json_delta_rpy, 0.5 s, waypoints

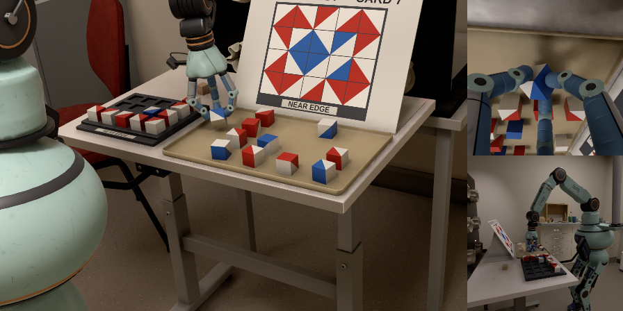R 503 9 771, 4 -11 -99, 90 -44 8, 24, tips 0 -24 146, 7 5 145, -23 13 146. Base. Camera -538 -780 1312, 72 52 -45, 55 -83 -9

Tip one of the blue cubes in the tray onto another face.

{"arm": {"position": {"x": -23.6, "y": 4.2, "z": -9.9}, "rotation": {"roll": -11.8, "pitch": 24.7, "yaw": 10.3}, "grip": 0.06, "thumb": {"thumb_x": 0.0, "thumb_y": 4.6, "thumb_z": -1.7}, "index": {"index_x": 0.0, "index_y": -1.0, "index_z": 0.0}, "middle": {"middle_x": 5.3, "middle_y": -5.2, "middle_z": -2.5}}, "base": {"forward": -0.2, "left": 0.1, "turn_left": 0.0}}
